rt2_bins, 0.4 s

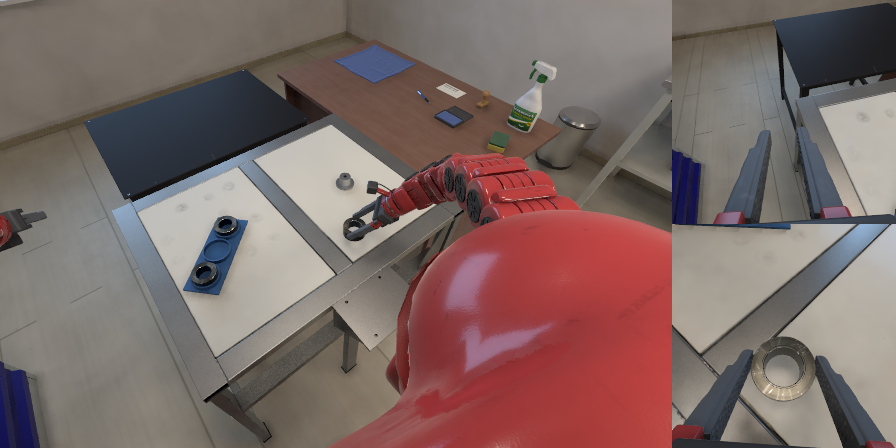R 572 -456 75, 51 40 -76, 61 -79 0, 66. L 887 176 274, 76 -16 -62, -18 -98 3, 27. Camera 144 -50 796, 50 -40 -77, -62 -78 0

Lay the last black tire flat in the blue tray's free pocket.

0 195 181 137 129 127 104 77 128 128 128 128 128 128 169
